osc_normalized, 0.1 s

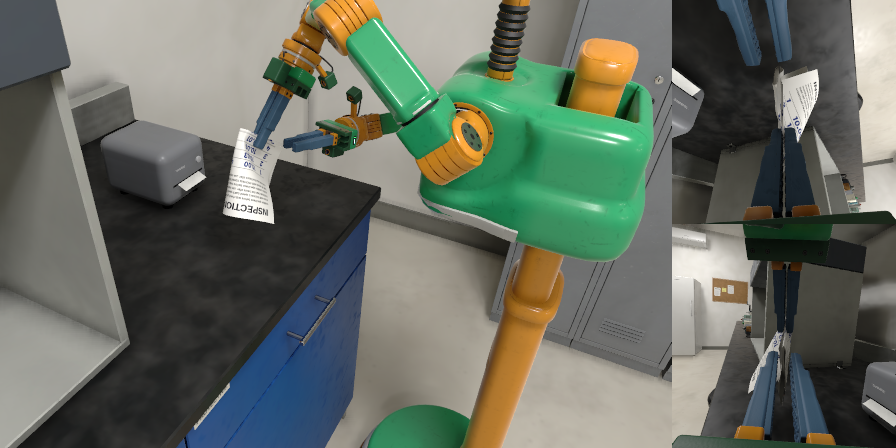R 382 53 167, 27 95 15, 96 -27 -3, 13. L 407 135 204, 21 55 -81, -94 35 0, 2. Camera -62 835 610, 34 -75 -57, -90 -44 4

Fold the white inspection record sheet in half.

[0.015, 0.034, 0.000, -0.077, 0.013, 0.077, 0.68, -0.010, 0.034, -0.019, -0.097, 0.040, -0.003, 1.00]
